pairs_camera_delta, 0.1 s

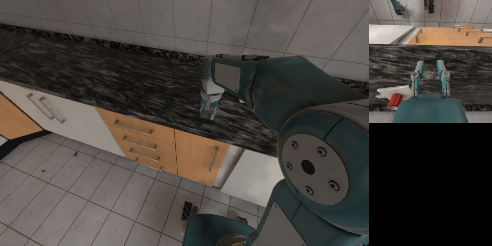R 88 -29 587, -1 64 77, -97 -20 15, 26. Base. Camera 679, 0 -64 -77

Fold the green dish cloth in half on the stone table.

position x=+0 y=+0 z=+0 | base forward=-38 left=+9 turn_left=+3.3
